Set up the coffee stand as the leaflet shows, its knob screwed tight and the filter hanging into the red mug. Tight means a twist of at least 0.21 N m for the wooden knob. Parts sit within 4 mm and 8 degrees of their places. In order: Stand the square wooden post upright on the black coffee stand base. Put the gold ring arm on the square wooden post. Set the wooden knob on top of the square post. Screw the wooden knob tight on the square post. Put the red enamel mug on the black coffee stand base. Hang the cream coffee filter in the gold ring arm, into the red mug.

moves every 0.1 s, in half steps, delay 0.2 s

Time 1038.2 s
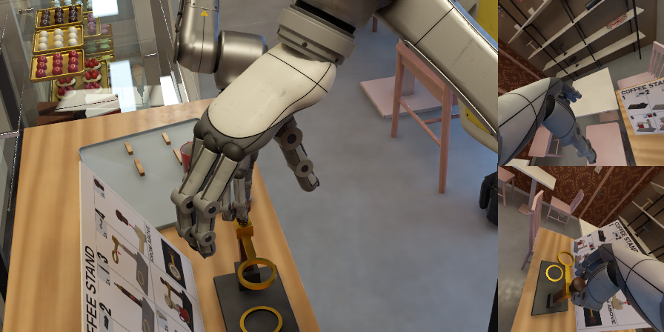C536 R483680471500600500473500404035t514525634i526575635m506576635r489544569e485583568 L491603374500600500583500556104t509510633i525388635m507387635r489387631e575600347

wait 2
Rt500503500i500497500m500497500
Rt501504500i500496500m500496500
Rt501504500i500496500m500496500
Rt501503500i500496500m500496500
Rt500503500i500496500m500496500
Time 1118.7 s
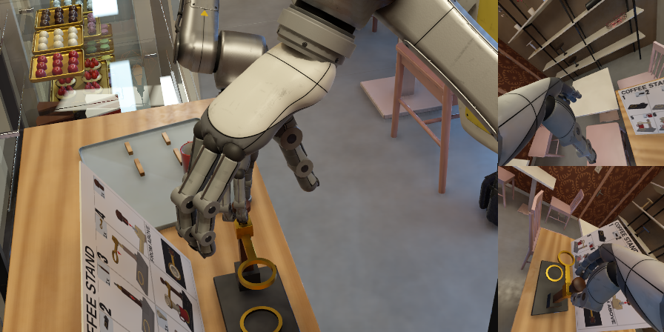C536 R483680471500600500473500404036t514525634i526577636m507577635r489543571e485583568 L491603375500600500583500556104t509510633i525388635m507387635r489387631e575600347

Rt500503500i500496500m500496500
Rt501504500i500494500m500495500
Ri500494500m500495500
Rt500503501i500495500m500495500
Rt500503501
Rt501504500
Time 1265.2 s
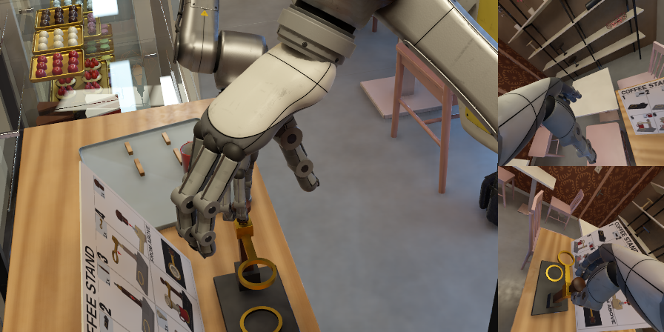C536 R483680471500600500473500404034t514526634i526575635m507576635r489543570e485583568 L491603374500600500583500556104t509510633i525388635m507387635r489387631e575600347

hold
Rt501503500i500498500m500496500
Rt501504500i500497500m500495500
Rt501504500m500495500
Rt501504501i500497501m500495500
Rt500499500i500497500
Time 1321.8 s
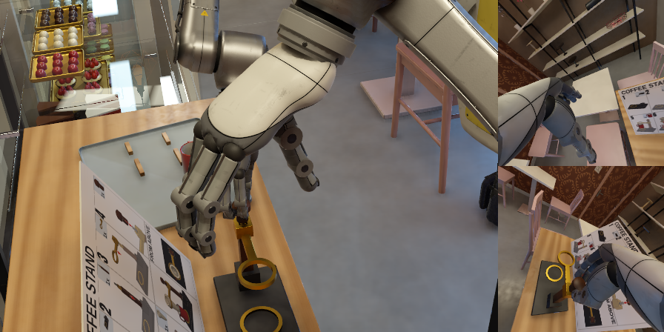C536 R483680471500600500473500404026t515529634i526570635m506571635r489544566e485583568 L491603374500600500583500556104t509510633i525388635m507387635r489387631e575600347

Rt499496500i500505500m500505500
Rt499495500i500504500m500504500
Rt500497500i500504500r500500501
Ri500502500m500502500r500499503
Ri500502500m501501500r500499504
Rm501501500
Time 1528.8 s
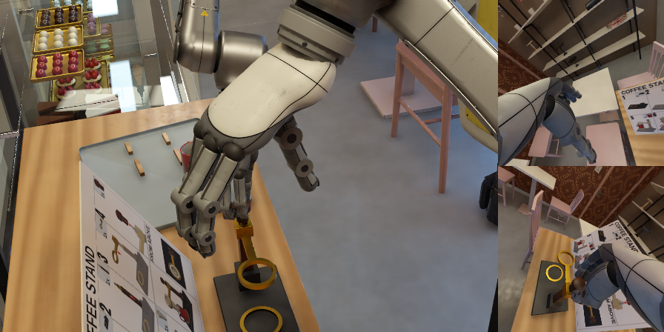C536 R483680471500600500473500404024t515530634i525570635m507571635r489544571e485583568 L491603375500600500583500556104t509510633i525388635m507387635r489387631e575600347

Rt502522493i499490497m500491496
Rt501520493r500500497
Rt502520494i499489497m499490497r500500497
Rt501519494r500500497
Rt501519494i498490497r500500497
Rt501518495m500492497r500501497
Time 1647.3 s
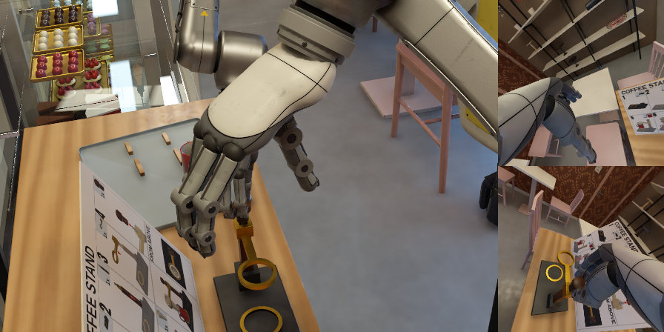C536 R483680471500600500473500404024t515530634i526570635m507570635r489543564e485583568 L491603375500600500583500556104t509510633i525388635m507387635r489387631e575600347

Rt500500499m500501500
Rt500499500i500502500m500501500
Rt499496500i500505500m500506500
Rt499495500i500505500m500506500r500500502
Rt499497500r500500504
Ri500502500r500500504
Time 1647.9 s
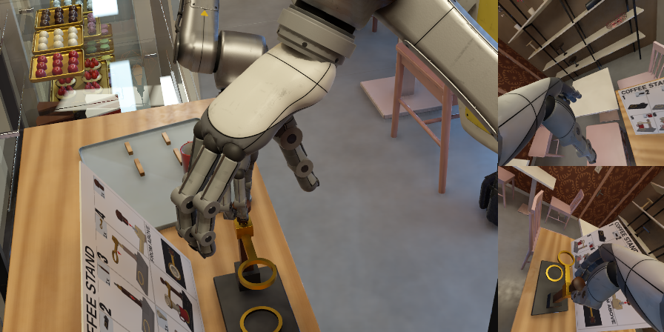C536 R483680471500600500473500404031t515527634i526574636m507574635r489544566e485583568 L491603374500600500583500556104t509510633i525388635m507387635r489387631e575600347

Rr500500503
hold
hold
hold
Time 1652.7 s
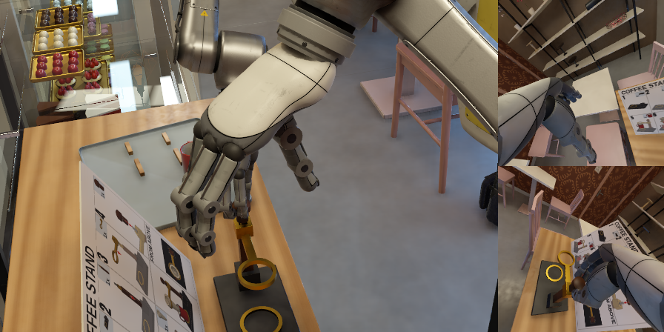C536 R483680471500600500473500404023t515531634i525569635m506569635r489544564e485583568 L491603375500600500583500556104t509510633i525388635m507387635r489387631e575600347

Ri500501500m500501500
Rt500500499i500502500m500502500
Rt499497500i500504500m500505500
Rt499496500m500504500
hold
Ri500502500m500502500r500499502
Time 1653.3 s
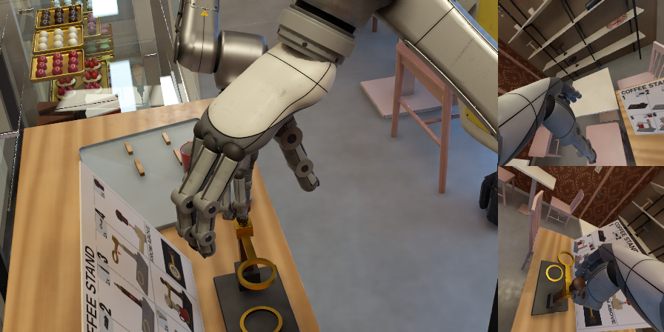C536 R483680471500600500473500404030t515528634i526573635m506574635r489544566e485583568 L491603374500600500583500556104t509510633i525388635m507387635r489387631e575600347

Rr500499504
hold
Ri500501500
Rm501500500r500500501
Rt500503500i500497500m501496500
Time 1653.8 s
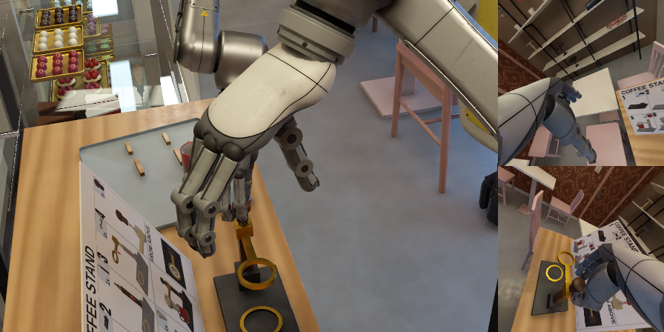C536 R483680471500600500473500404035t514525634i526576635m506577635r489543570e485583568 L491603375500600500583500556104t509510633i525388635m507387635r489387631e575600347

Rt501504500i500496500m500495500
Ri500496500m500495500
Rt501503500i500496500m500495500
Rt500503500i500496500
Rt500500501m500499500
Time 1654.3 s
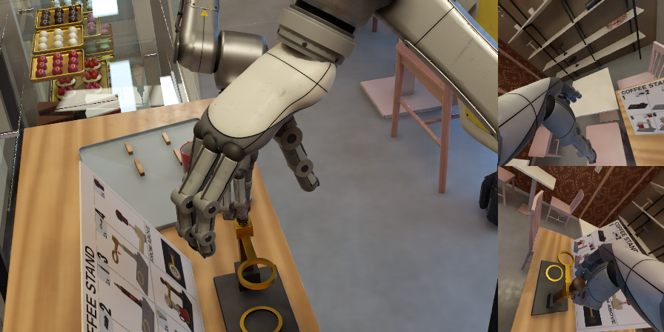C536 R483680471500600500473500404027t515529634i526572635m507572635r489543571e485583568 L491603375500600500583500556104t509510633i525388635m507387635r489387631e575600347

Rt500505499m500497499
Rt501512497i499496499m500494498r500500497
Rt501515495i499495498m499493497
Rt501512496r500500497
Rt501513497i499494498m499492497r500500497
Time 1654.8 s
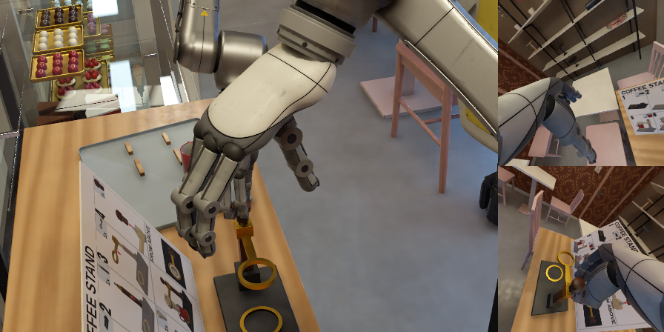C536 R483680471500600500473500404023t515530634i526569635m507570636r489543569e485583568 L491603374500600500583500556104t509510633i525388635m507387635r489387631e575600347

Rt500506499i500497500m500496499r500500499
Rt500500501i500500501m501500500r500500501
Ri500501500m501501500r500500502
Rt500499500i500501500m500502500
Ri500502499
Rt500499499i500502500m500502500
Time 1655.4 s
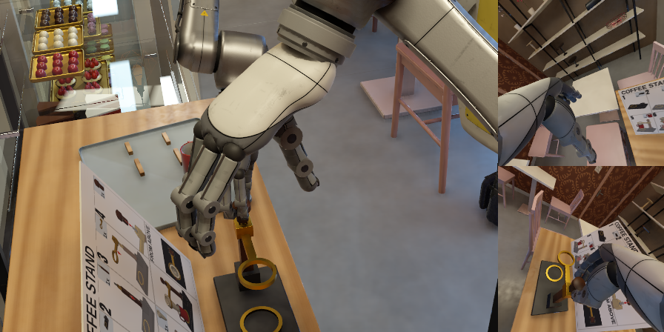C536 R483680471500600500473500404025t515529635i526570635m507570635r489543568e485583568 L491603374500600500583500556104t509510633i525388635m507387635r489387631e575600347

Rt499496499i500505500m500504500
hold
Rm500504500r500500501
Rt500500501i500502500r500500502
Rt500500501r500500502
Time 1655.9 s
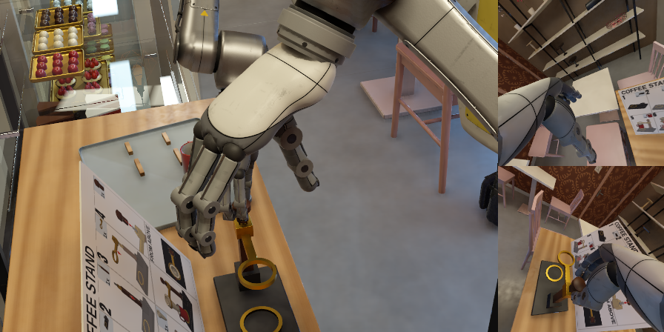C536 R483680471500600500473500404034t514525633i526575635m507575635r489543568e485583568 L491603374500600500583500556104t509510633i525388635m507387635r489387631e575600347

Rr500500502
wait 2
Rt501504500i500497500m500496500
Rt501506500i500495500m500495500
Rm500495500
Rt501505500i500495500m500495500
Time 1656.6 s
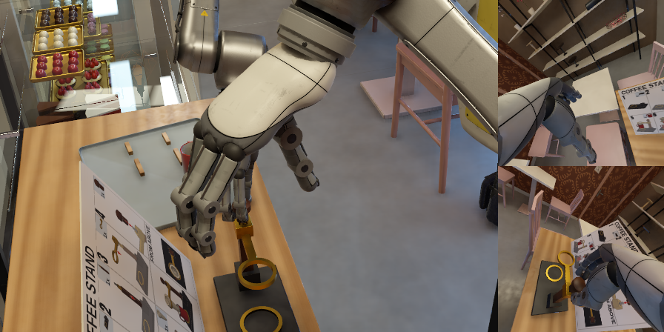C536 R483680471500600500473500404032t515527634i526575635m507575636r489543571e485583568 L491603374500600500583500556104t509510633i525388635m507387635r489387631e575600347

Rt500503499i500499500m500499499
Rt501510497i499497499m500496498r500501498
Rt502519494i499493497m500492496r500500497
Rt502522493i499491497m500490496r500500497
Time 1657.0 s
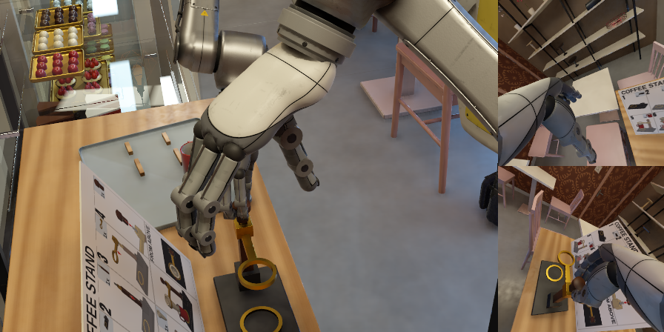C536 R483680471500600500473500404024t515530634i526571635m507571635r489543571e485583568 L491603375500600500583500556104t509510633i525388635m507387635r489387631e575600347

Rt502521493r500500497
Rt501519494m499491497r500500497
Rt501515496i499494499m499493498r500500497
Rt501515496r500500497
Rt501515496r500501497
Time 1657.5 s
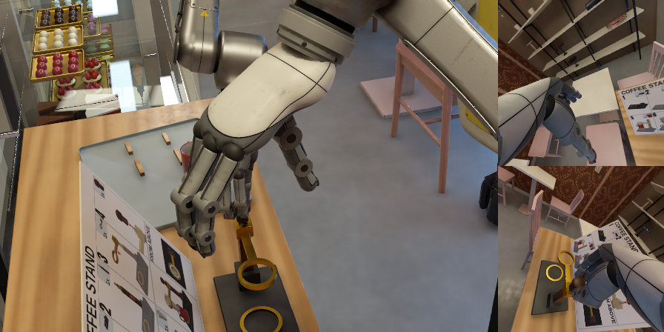C536 R483680471500600500473500404022t516532634i526570634m507570635r489543566e485583568 L491603375500600500583500556104t509510633i525388635m507387635r489387631e575600347

Rt500508498i499497499m500497499r500500499
Rt500501500i500500499m500500499r500500502
Rt500499500i500501500m500501500
Rm500501500
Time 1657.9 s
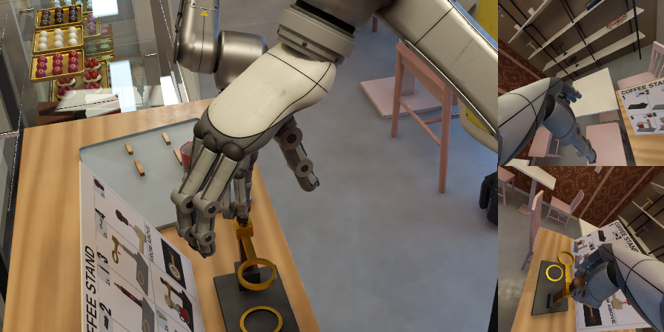C536 R483680471500600500473500404023t515531634i526570635m506570635r489544564e485583568 L491603375500600500583500556104t509510633i525388635m507387635r489387631e576600347

Ri500501500m500501500
Rt500500499i500502500m500502500
Rt500497499i500504500m500504500
Ri500503500
hold
Rt500498500i500501500m500501500r500500502
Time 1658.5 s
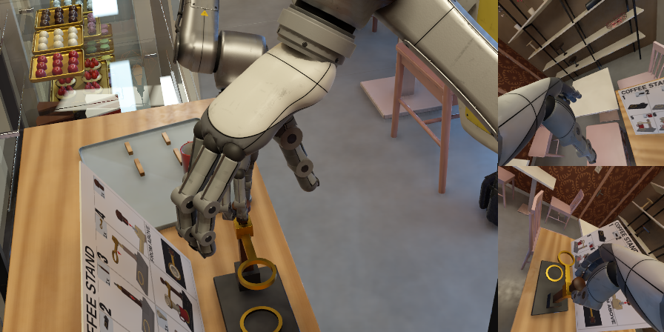C536 R483680471500600500473500404030t515528633i526574635m506574635r489544566e485583568 L491603374500600500583500556104t509510633i525388635m507387635r489387631e575600347

Rt500499501i500501501r500500504
Rt500499501i500502501m500501501r500500504
Rt500499501r500500503
Rr500500502
Rt500503500i500495500m501497500
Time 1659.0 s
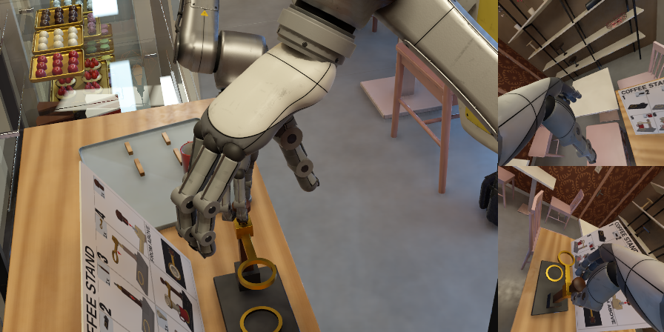C536 R483680471500600500473500404035t514525634i526576636m506576636r489544570e485583568 L491603374500600500583500556104t509510633i525388635m507387635r489387631e575600347

Rt501505500i500494500m501494500r500500501
Rt501505500i500494500
Rt501504500i500496500m500495500
Rt500503499i500497499m500498499
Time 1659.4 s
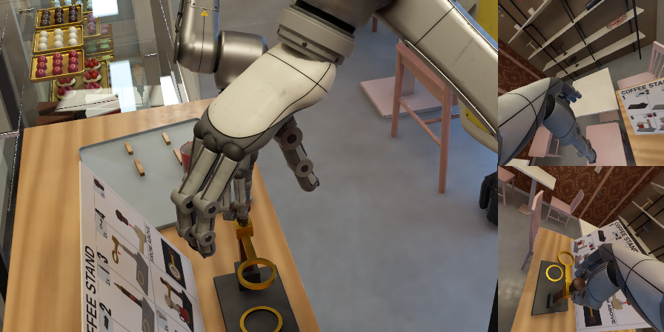C536 R483680471500600500473500404026t515529634i526571636m507572636r489544571e485583568 L491603375500600500583500556104t509510633i525388635m507387635r489387631e575600347

Rt501512497i499494498m499494497r500500498
Rt502520494i498490497m499490496r500500497
Rt502520494r500500497
Rt501517495m500492497r500500497
Rt501513497i499493498m500494498r500500497
Rt500512497i499494498r500500497
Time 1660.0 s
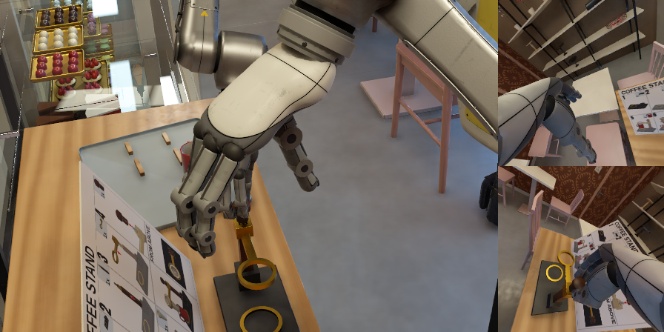C536 R483680471500600500473500404022t515531634i526568635m506569635r489544568e485583568 L491603375500600500583500556104t509510633i525388635m507387635r489387631e575600347

Rt500511497m500495498r500500497
Rt500510498i499495499r500501497
Rt500505499i500497499m500498499r500500499
Rt500501500i500499500m500499500r500500502
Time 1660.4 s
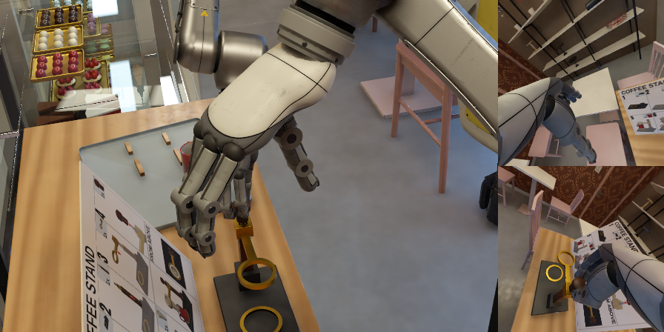C536 R483680471500600500473500404022t515530634i526568635m507569635r489544564e485583568 L491603374500600500583500556104t509510633i525388635m507387635r489387631e575600347

Rt500499500i500501500m500501500
hold
Ri500501500m500501500
Rt500499500i500501500m500501500
Rt499495500i500505500m500506500
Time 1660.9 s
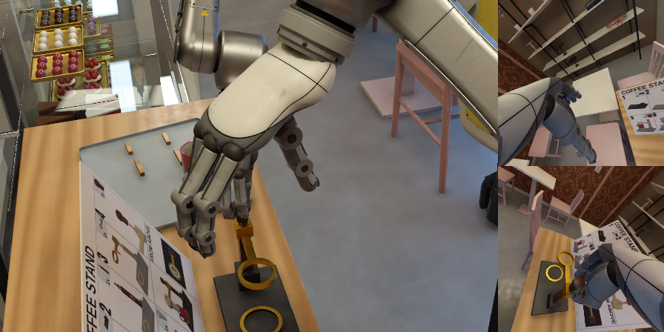C536 R483680471500600500473500404026t515528634i526570636m507571635r489544566e485583568 L491603374500600500583500556104t509510633i525388635m507387635r489387631e575600347

Rt499494500i500506500r500500503
Rt499497500r500499504
Rr500500504
Rt500501500r500500503
hold
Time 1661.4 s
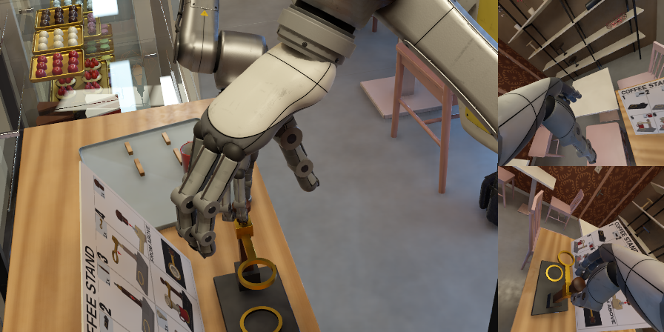C536 R483680471500600500473500404037t514524634i526576636m507577635r489543569e485583568 L491603374500600500583500556104t509510633i525388635m507387635r489387631e575600347

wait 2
Rt501504500i500496500m500496500
Rt501505500i500494500m500495500
Rt501505500m500495500
Rt501504500i500496500m500495500
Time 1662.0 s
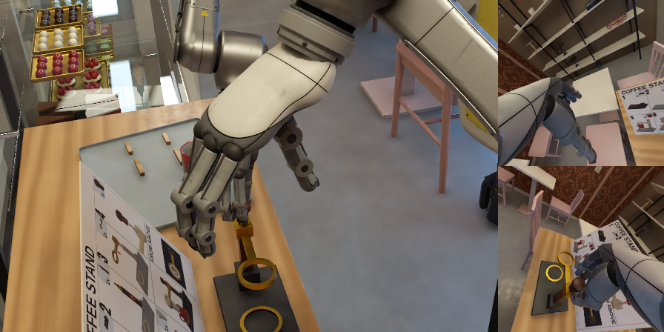C536 R483680471500600500473500404030t515527634i526573636m507574635r489544571e485583568 L491603374500600500583500556104t509510633i525388635m507387635r489387631e575600347

Rt500501500i500499500m500499500
Rt501509498i499496499m500497499r500500499
Rt501518494i498492497m500493496r500500497
Rt502521493i498490497m500491496
Rt501515495i499492497m500493497r500500497
Rt501514496i499492498r500500497
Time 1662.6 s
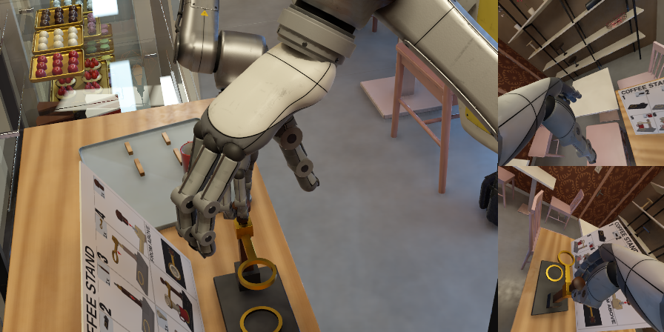C536 R483680471500600500473500404022t515531634i525569635m507570635r489544569e485583568 L491603375500600500583500556104t509510633i525388635m507387635r489387631e575600347

Rt501514496r500500497
Rt501515496i499492498r500500497
Rt501515496r500501497
Rt500508498i499496499m500496499r500500499
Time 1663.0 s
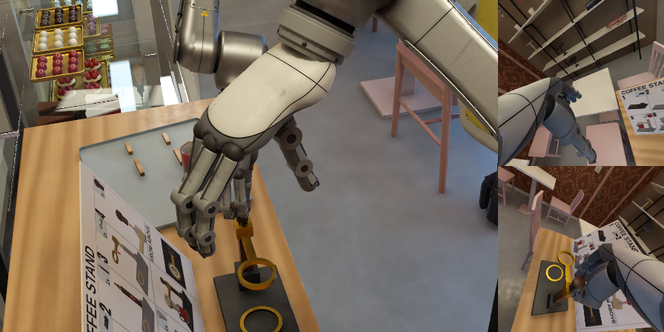C536 R483680471500600500473500404022t515531634i526569635m507570634r489544566e485583568 L491603374500600500583500556104t509510633i525388635m507387635r489387631e575600347

Rt500500499i499500500m500499500r500500502
Rt500499500i500501500m500501500
Ri500501500
Rt500500501i500501500m500502500
Rt500499500i500502500
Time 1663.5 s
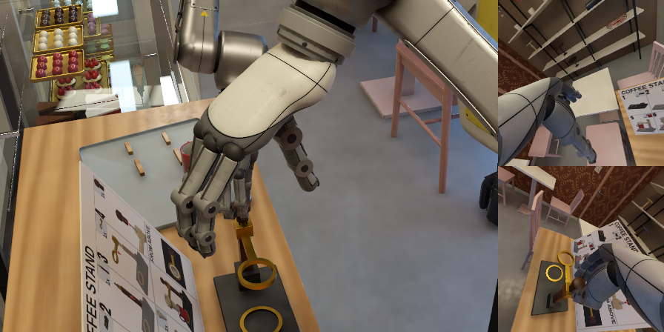C536 R483680471500600500473500404027t515529634i526571635m507572635r489544566e485583568 L491603374500600500583500556104t509510633i525388635m507387635r489387631e575600347

Rt500497500i500504500m500504500
hold
Ri500504500r500500501
Rt500499500m500502500r500499503
Rt500499500i500502500r500499504
hold
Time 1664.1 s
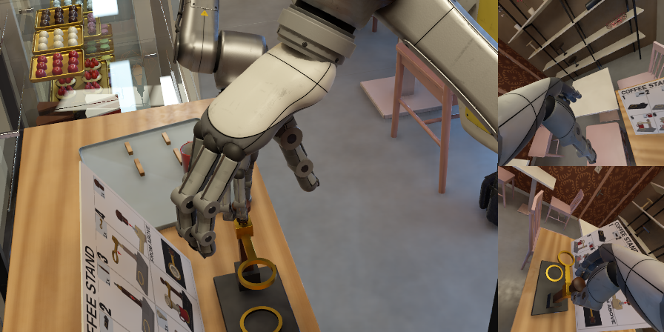C536 R483680471500600500473500404033t515526634i526575635m507575635r489544567e485583568 L491603374500600500583500556104t509510633i525388635m507387635r489387631e575600347

Rr500500502
hold
Rt500503500i500497500m500497500
Rt501504500i500495500m500496500r500500501
hold
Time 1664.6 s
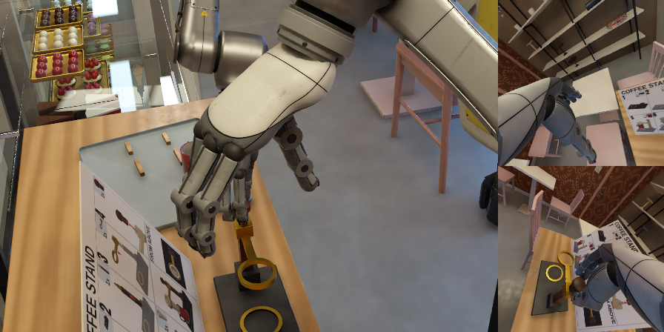C536 R483680471500600500473500404035t514525634i526576635m507576635r489543571e485583568 L491603375500600500583500556104t509510633i525388635m507387635r489387631e575600347

Rt500503500i500495500m500496500
Rt500503500m500496500
Rt500499500i499500500m500501500
Rt500508498i499497499m500498499r500501499
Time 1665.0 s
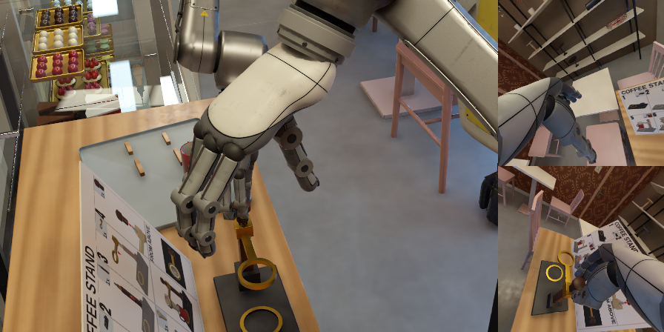C536 R483680471500600500473500404026t515529634i526570635m507572635r489543571e485583568 L491603375500600500583500556104t509510633i525388635m507387635r489387631e575600347

Rt501517495i499492497m499494497r500500497
Rt502523493i499489496m499490496
Rt502521494r500500497
Rt501521493i498489497m500491497r500500497
Rt501521493r500500497
Rt501521493r500500497
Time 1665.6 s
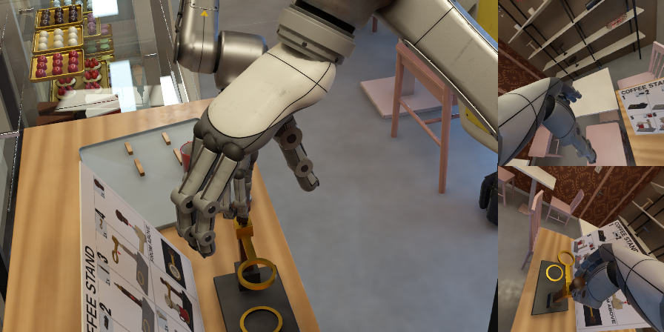C536 R483680471500600500473500404022t516532633i525569635m506570634r489543568e485583568 L491603375500600500583500556104t509510633i525388635m507387635r489387631e575600347

Rt501521494m500491497r500501497
Rt501520494r500501497
Rt500511497i499494498m500495498r500500499
Rt500500499i500501500m499500500r500499502
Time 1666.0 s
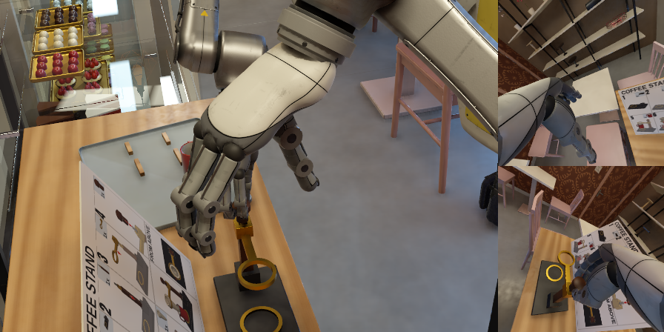C536 R483680471500600500473500404022t516532634i525569635m507570634r489544564e485583568 L491603375500600500583500556104t509510633i525388635m507387635r489387631e575600347

Rt500499500m500501500
Ri500501500m500501500
Ri500501500m500501500
Rt500500499i500501500m500502500
Rt500497500i500504500m500505500
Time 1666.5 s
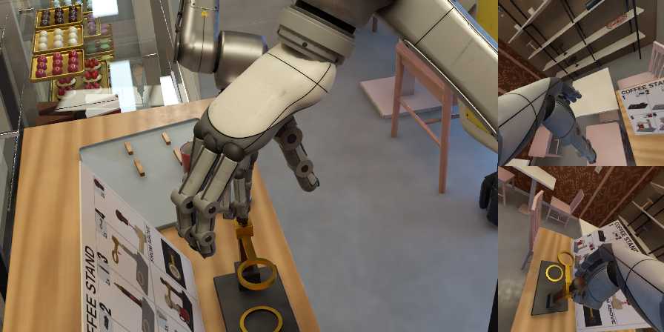C536 R483680471500600500473500404026t515529634i525571635m506572635r489543565e485583568 L491603374500600500583500556104t509510633i525388635m507387635r489387631e575600347

Rt499496500m500504500
Rt500497500m500501500
Ri500502500m500501500r500500503
Rt500499500r500500504
Ri500502500r500500504
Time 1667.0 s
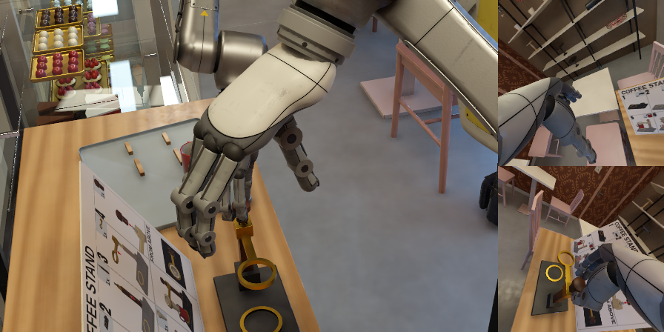C536 R483680471500600500473500404033t515526633i525575635m506575635r489543566e485583568 L491603374500600500583500556104t509510633i525388635m507387635r489387631e575600347

Rt500499501m500501501r500500503
hold
Rt500502500i500497500m500498500
Rt501505500i500496500m500495500
Rt501505500r500500501
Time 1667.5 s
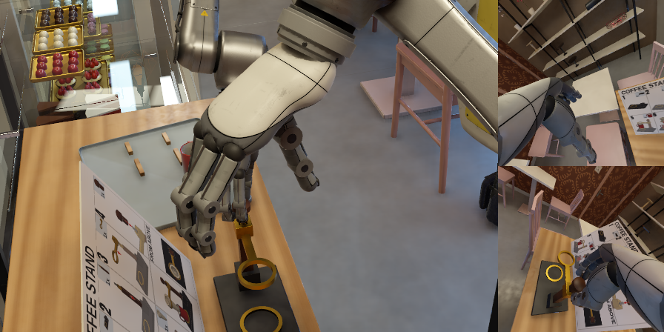C536 R483680471500600500473500404036t514525634i525577635m506577635r489543571e485583568 L491603375500600500583500556104t509510633i525388635m507387635r489387631e575600347

Rt501504500i500496500m500495500
Rt501504500i500496500m500496500
Rt500500499i500501500m501500500
Rt501508498i500498499m500497498r500501498
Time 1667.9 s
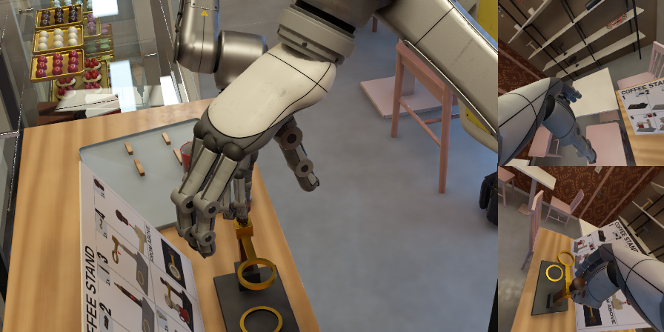C536 R483680471500600500473500404025t515529634i525571635m506571636r489543572e485583568 L491603375500600500583500556104t509510633i525388635m507387635r489387631e575600347

Rt501516496i499495499m500493497r500500497
Rt502520494i499492498m499490496r500500497
Rt501519494r500500497
Rt501519494i499491497m500489496r500500497
Rt501516496i499493498m500491497r500500497
Rt501515496m500492497r500500497
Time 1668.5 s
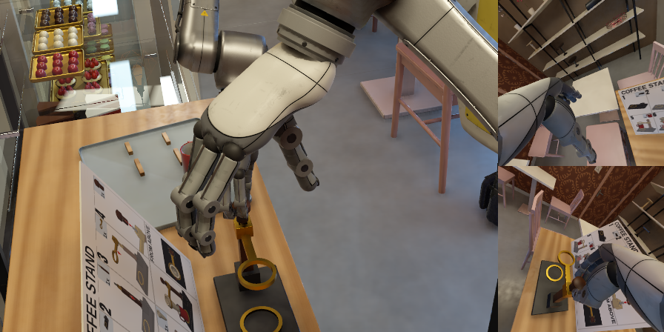C536 R483680471500600500473500404022t516532633i525570635m506570635r489543568e485583568 L491603375500600500583500556104t509510633i525388635m507387635r489387631e575600347

Rt501515496i499494499r500501497
Rt501515496m500493498r500501497
Rt500508498i500497499m500496499r500500499
Rt500501500i500500499m500499500r500499502
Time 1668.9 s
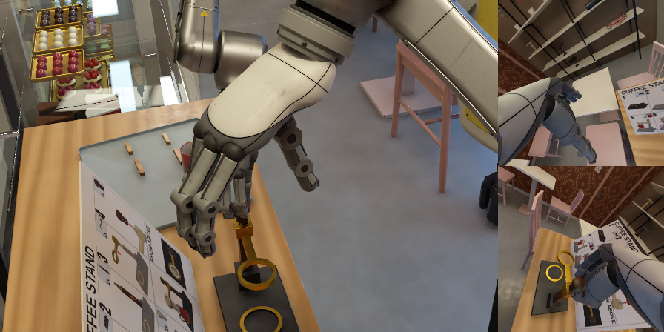C536 R483680471500600500473500404022t515532634i525570635m506570635r489544564e485583568 L491603375500600500583500556104t509510633i525388635m507387635r489387631e575600347

Rt500499500m500501500
Ri500501500
Rt500500499i500501500m500501499
Rt500499500i500502501m500501500
Rt499496500i500504500m500505500
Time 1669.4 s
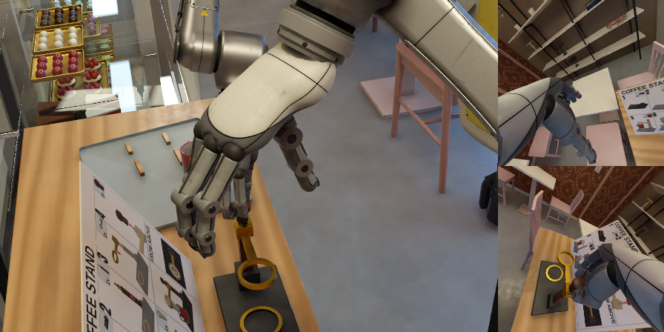C536 R483680471500600500473500404026t515529634i525571635m506571635r489543565e485583568 L491603374500600500583500556104t509510633i525388635m507387635r489387631e575600347

Ri500503500m500504500
Rr500500501
Ri500502500m500501500r500500503
Rm500501500r500500504
Rr500500504
